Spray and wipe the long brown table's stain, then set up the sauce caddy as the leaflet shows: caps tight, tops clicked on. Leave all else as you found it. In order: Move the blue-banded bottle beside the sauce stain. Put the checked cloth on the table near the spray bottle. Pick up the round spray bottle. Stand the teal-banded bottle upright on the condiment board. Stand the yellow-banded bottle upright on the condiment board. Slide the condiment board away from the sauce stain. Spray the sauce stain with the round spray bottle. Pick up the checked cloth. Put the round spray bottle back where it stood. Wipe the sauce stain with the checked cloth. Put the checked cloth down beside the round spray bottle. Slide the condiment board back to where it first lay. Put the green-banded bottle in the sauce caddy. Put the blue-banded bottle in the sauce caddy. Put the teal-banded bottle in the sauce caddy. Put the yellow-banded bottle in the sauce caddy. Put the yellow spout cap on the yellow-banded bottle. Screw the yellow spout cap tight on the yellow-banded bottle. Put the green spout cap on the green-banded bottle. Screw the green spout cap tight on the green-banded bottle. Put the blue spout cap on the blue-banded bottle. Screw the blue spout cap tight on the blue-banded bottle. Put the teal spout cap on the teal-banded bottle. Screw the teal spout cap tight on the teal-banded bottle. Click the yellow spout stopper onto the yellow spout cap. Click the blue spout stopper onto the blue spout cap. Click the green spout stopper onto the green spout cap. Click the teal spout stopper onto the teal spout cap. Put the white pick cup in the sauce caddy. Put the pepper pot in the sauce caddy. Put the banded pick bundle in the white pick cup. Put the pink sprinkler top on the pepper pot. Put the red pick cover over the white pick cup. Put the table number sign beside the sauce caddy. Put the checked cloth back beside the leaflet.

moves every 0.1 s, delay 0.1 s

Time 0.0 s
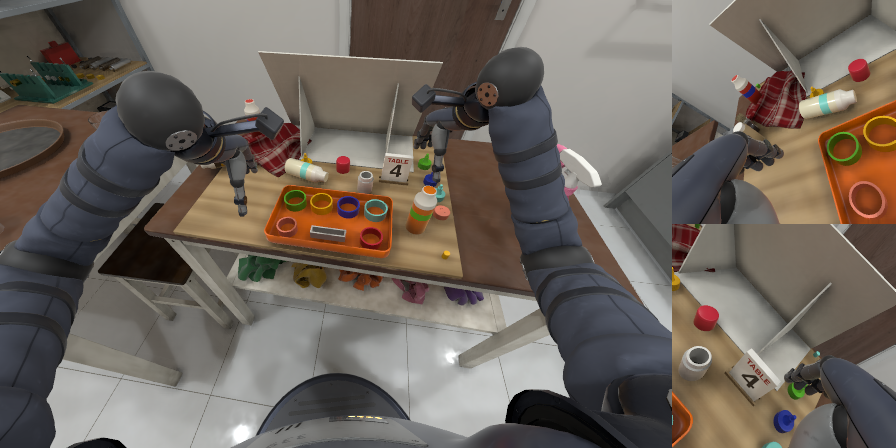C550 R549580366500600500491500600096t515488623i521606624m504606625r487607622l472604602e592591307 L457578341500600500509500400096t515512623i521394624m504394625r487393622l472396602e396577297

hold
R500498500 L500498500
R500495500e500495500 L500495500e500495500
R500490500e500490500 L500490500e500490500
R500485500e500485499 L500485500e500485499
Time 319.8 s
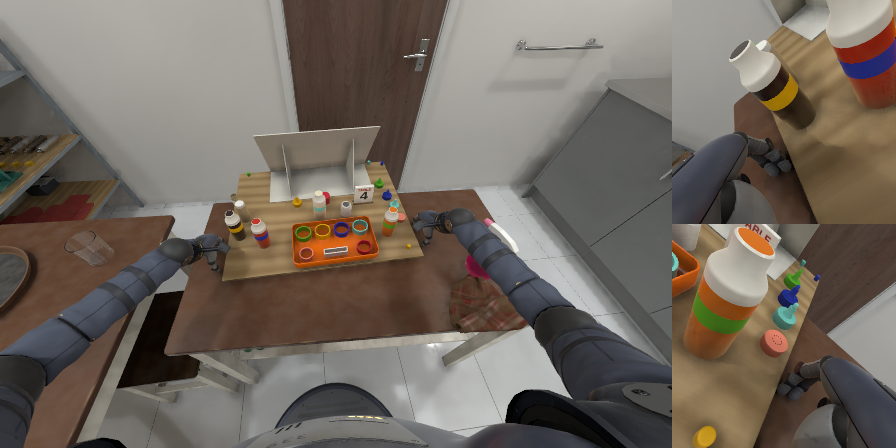C550 R573671383500600500486500599059t515511624i523585625m506587625r490540566l479539560e599610283 L404671359499600500514500401062t515492624i524416625m506412625r490459566l479461559e382601261

Rt500497500i500501500m500499500 L501502500500499499500t500498500i500501500m500501500
R496500500500503500500t500495500 L504502500500497499500t500490500i500503500m500504500r500500498l500500498
R492501499500506500500t500494500 L508502501499495500500t501488499i500503500m500505499r500500497
R489501499500507500500t500498500 L511502501499493500500t501493500i500501500m500504500l501500497
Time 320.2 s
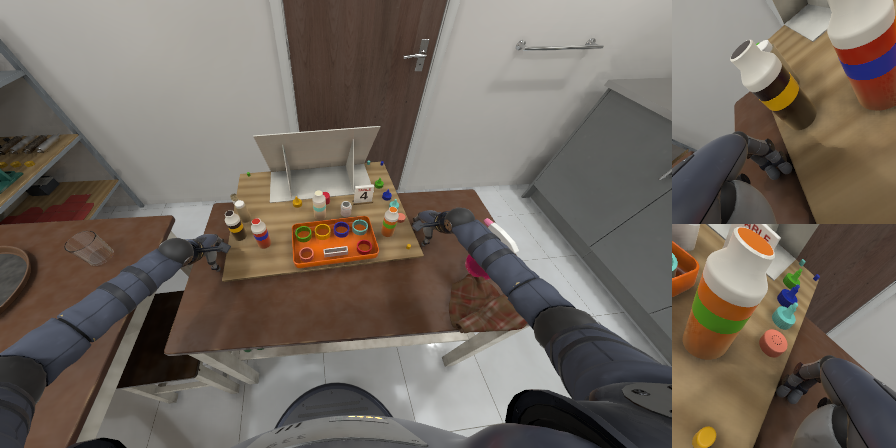C550 R573671383500600500487500599056t515512624i523582625m506584625r490540566l479539560e598610283 L404671359500600501515501401057t514489624i524419625m506416625r490460566l479461559e383601261

R489501499500506500500i501501500 L510502502500493500500t501500500i500499500m500501500r500500497
R489501499 L510502501t500508500i501497500m500498501r499500502l500500502
R489501499t503501500 L510502501t501512500i502493500m500496500l500500502
R488501499 L511502501t503512500i503493500r500500502
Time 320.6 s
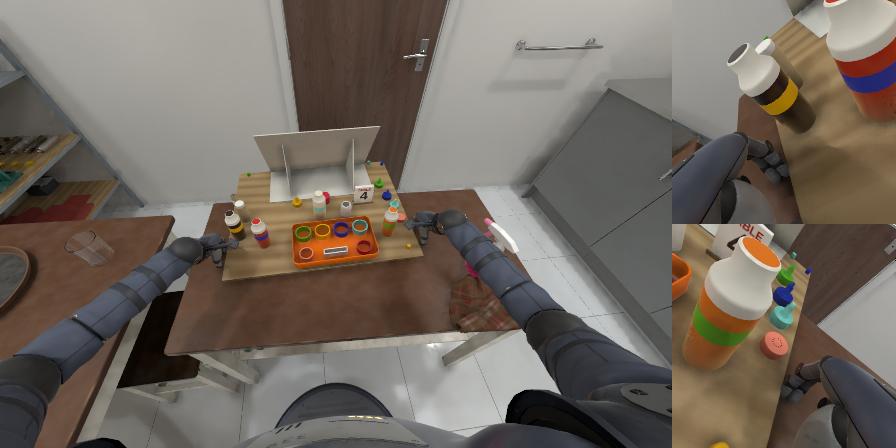C550 R571671383501600500497500600060t511509624i521584625m506584625r490540566l479539560e596612283 L407671360499600500525500403047t513482624i521421625m506419625r490460563l479461557e385604262

R487501500t506500500i503502500 L511502501t504511500i503492500m501496500r500500501l500500501
R486501500i505501500 L512502502t506508500i504492500m500498500l500500501
R486501500t509500501i506501500 Lt507507500i504491500
R485501500t510500501 L513502503500501498500
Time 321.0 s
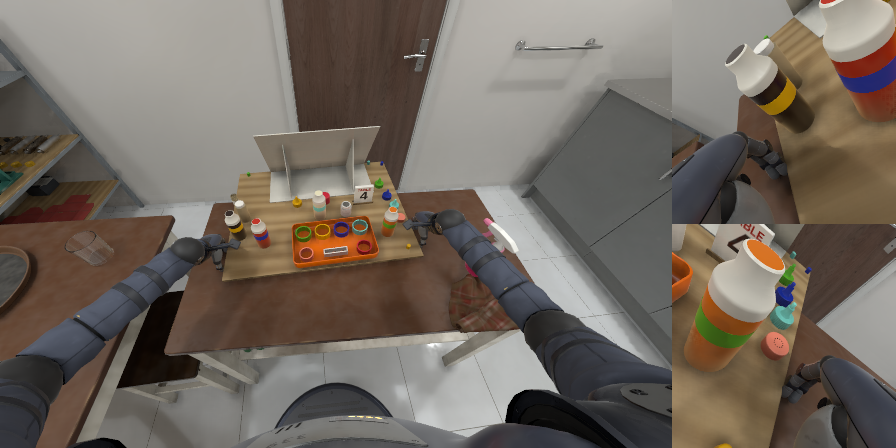C550 R570671383502600500497500600060t510510624i520584625m506584625r490540566l479539560e595613283 L407671360498600500525501403058t511491624i520419625m506415625r490460566l479461559e386604263

Rt511500501i507501500 Lt509506500i505490500m500501500
R484501500t512500501 Lt510506501i506490500
R484501499t513499501i508500501 L513502502t511506501i507489500
R484501498t514499501 L514502501t512506501
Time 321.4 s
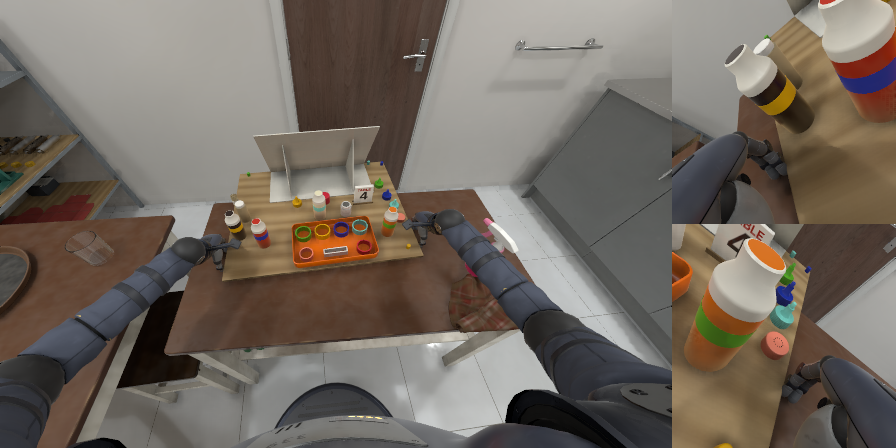C550 R570671383502600500498500600059t510510624i520585625m506584625r490540566l479539560e595613283 L407671360498600500526501403059t510491624i520418625m506416625r490460566l479461559e386604263

R484501496t515499500i509500500 L514502500t513506500i508489500
R483501493t515498500i508499500 L513502498t514506500
R483501490t508499500i504500500m500499500 L513502495t515507500i509490500
R483501487t505502500i502495500m500497500r500500498l500501498 L513502492t515508500i509492499
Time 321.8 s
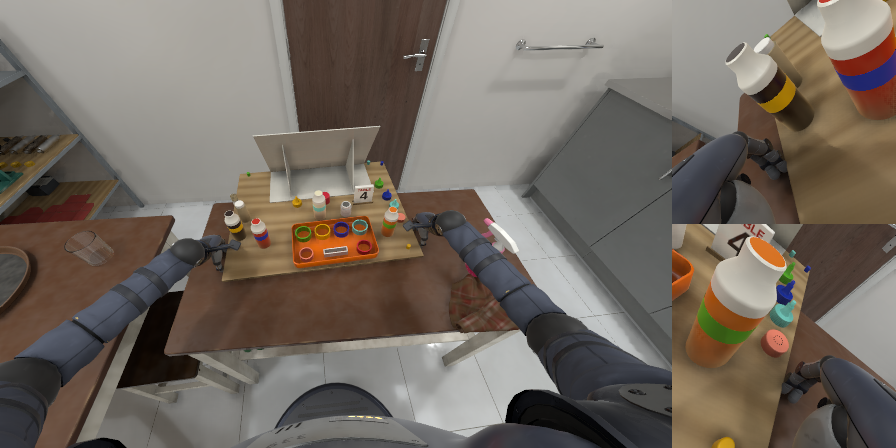C550 R571671381502600500498500600058t511514624i522589625m506584625r490540566l479539560e596613281 L407671358498600500526500403059t511489624i522414625m506416625r490460566l479461559e385604261

R484501483t504500500r500500497l501500497 L514502490t515508500i509495499
R486501482500498502500t505497501m500499500r500500497l501500497 L513502489t514508500
R487501484t507494501r500500497l500500498 L513502489t505501500i502503501m500501500
R487501488t507493501l500501499 L513502492t502495500i499509501m500504500r500500498l500499498
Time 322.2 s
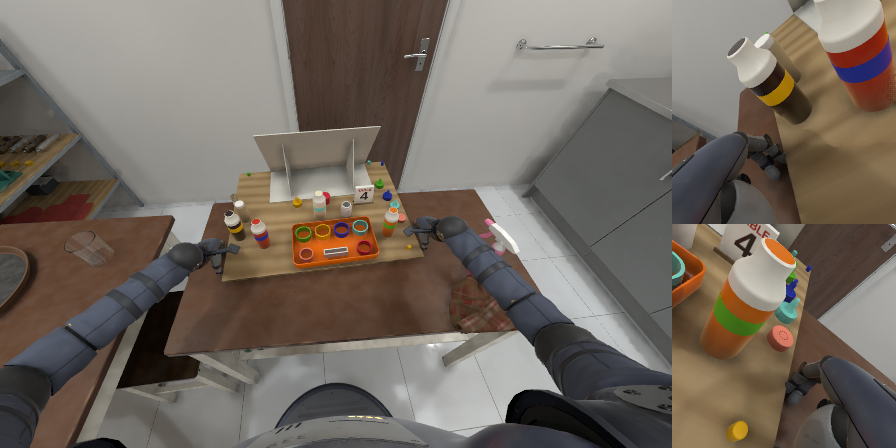C550 R570671376502600501499499600053t508519623i518592625m506582625r490541563l479539557e598614277 L407671354498600500526500403063t514488624i525404624m506416625r490460566l479461559e384604258

R487501492m500501500 Lt502493500i499512502m500505500r500500497l501500497
Rt507493501r500500501l500500501 Lt504496500i501511501m500503500r500500497l501500497
Lt505500500m501500500r500500497l500500498
R487501497t507494501i506493501r500500502 Lt506503500m500498500r500500497l500500498
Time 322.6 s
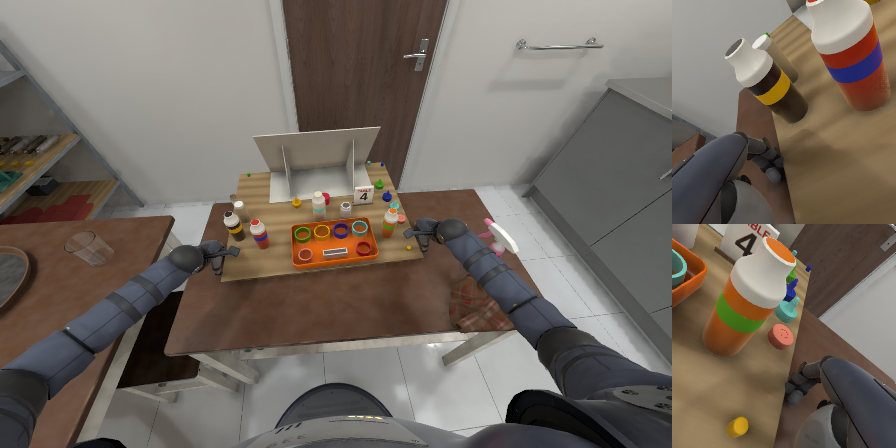C550 R570671375502600501499499600056t508516624i518591625m506583625r490540562l479540557e598614276 L408671353499600500526500403054t509482624i520407625m506420625r490460563l479461556e383604257

R485501497m501501500l500500501 L511502499t506505500i504507500m500497500r500499498l500499498
R482501496 L514502499t506505501l500499500
R480501496r500500501l500500501 L517502499t506505501r500499501l500500501
R479501496 L518501500t507505501i505505501r500500502l500500502
R479501496t509495501r500500501 L518501500t508506501m501498501r500500502l500501502
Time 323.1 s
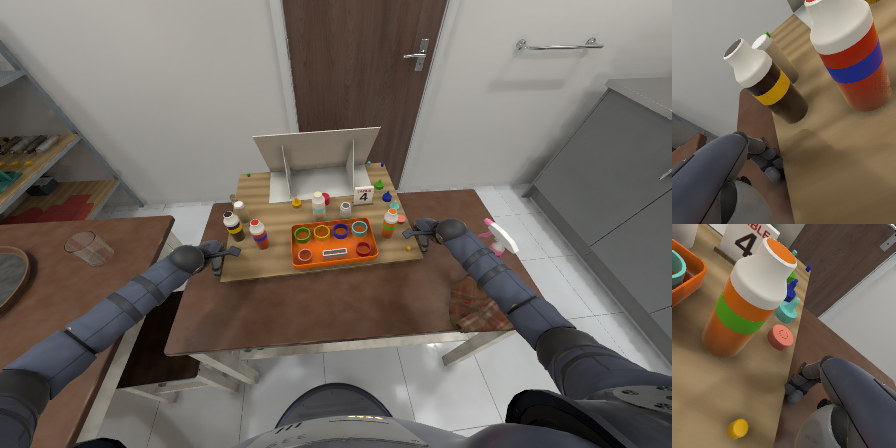C550 R569671375502600501499499600056t506515623i518590625m506583625r490540564l479539558e598614275 L408671353498600500527500404055t507484623i518408624m506419625r490459561l479460555e384604257

R478501496 L519501500r500500502
Ll500500501
R478501497 L520502500r500500501l501500501
hold
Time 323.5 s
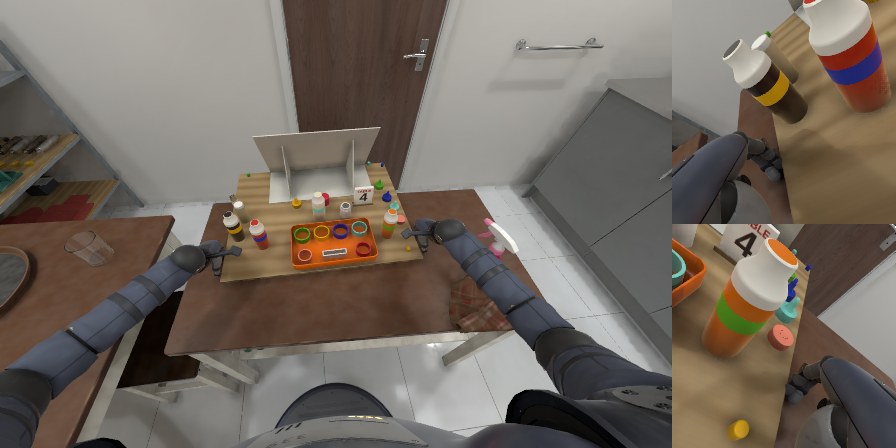C550 R569671374503600500500500600057t505515623i517590625m505583625r490540565l479539558e598615275 L408671353497600500528500404056t505484623i518408625m506418625r490459563l478461557e384604258

R478501496 Lr500500501
R478501495 L520502499l500500501
R479501492 L521502497
R479501489 L521502495
